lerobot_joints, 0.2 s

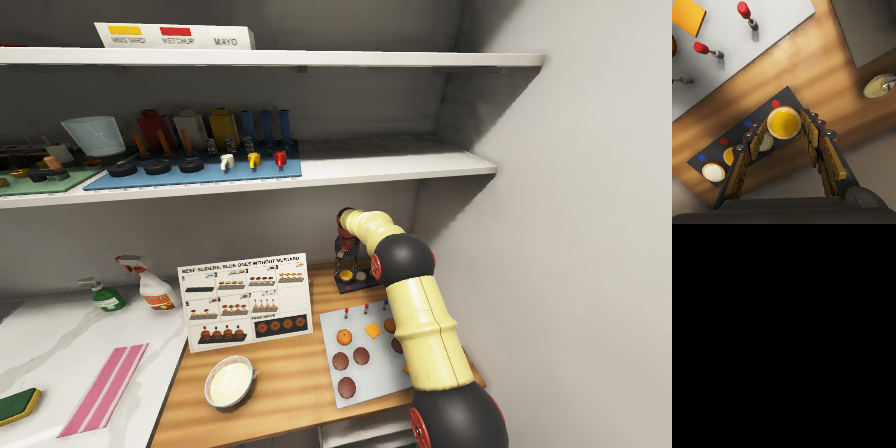R joints -9 34 20 64 0 64 29, 738 118 82, -2 0 -100, 34 94 -1, 54. Torso joints 198. Base. Camera 69 190 807, 82 -3 -57, -4 -100 0
{"j1.pos": -9.4, "j2.pos": 33.5, "j3.pos": 19.7, "j4.pos": 63.8, "j5.pos": 0.0, "j6.pos": 63.6, "j7.pos": 29.5, "grip.pos": 41, "t1.pos": 197.8, "forward.pos": 0.0, "left.pos": 0.0, "turn_left.pos": 0.0}

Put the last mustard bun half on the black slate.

{"j1.pos": -9.3, "j2.pos": 35.3, "j3.pos": 19.9, "j4.pos": 62.6, "j5.pos": 0.3, "j6.pos": 61.8, "j7.pos": 30.2, "grip.pos": 39, "t1.pos": 197.8, "forward.pos": 0.0, "left.pos": -0.1, "turn_left.pos": 0.0}
